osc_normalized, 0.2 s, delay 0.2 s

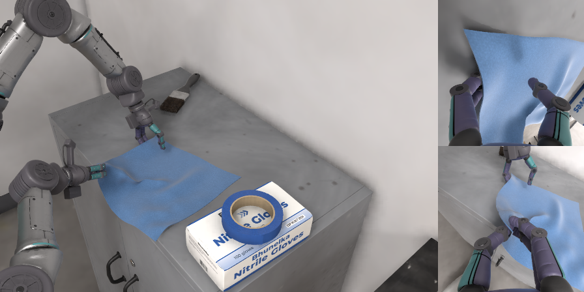R 222 231 77, 31 81 -50, 94 -18 30, 0, tips 0 -2 97, 8 3 98, -8 4 98. L 300 387 24, 37 -20 -91, 80 -43 43, 40, tips 0 26 96, 8 -25 97, -8 -25 97. Camera 533 -398 662, -8 78 -62, 99 10 1

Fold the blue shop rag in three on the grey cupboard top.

[0.000, 0.000, 0.000, 0.000, 0.000, 0.000, 1.00, 0.000, 0.000, 0.000, 0.000, 0.000, 0.000, 0.000, 0.000, 0.000, 0.028, 0.034, -0.002, 0.000, 0.001, -0.011, 0.03, 0.000, 0.000, 0.000, 0.000, 0.000, 0.000, 0.000, 0.000, 0.000]
